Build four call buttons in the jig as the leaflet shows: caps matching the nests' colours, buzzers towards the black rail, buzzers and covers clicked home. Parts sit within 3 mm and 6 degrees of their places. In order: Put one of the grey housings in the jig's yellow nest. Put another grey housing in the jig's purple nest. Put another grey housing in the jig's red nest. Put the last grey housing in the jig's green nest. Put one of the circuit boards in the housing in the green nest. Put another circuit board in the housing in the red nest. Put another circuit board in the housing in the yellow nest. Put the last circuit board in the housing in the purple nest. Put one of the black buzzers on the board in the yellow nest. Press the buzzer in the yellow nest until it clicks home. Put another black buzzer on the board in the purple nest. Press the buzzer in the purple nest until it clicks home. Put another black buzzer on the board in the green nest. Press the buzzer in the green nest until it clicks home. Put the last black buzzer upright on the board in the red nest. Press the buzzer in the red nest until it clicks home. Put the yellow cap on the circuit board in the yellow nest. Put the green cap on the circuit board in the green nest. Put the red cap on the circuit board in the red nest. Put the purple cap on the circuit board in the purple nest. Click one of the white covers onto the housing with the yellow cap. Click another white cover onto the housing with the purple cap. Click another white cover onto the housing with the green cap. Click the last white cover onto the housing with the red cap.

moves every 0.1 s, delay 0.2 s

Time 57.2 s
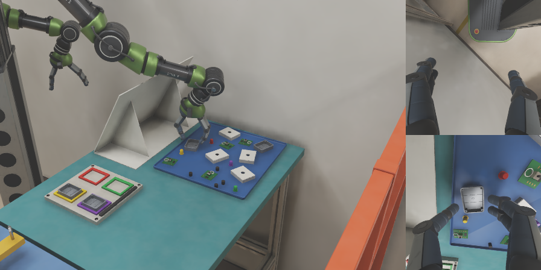C530 R493693588500600500597500474053t500465646i512534647m488534647e432601578 L360683683512599501401512490126t500575645i512426647m488426647e291594675

hold
hold
hold
R499507500
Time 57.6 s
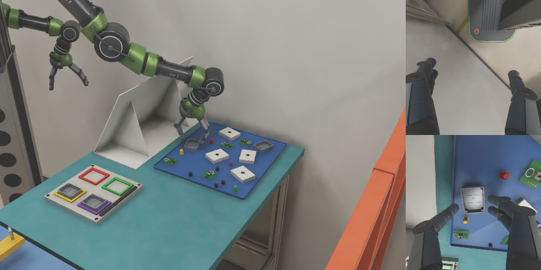C530 R493693588500600500597500474053t500465646i512534647m488534647e431602578 L360683683512599501401512490126t500575645i512426647m488426647e291594675

R499513500
R499515500
R499511500501501499500
R499507500
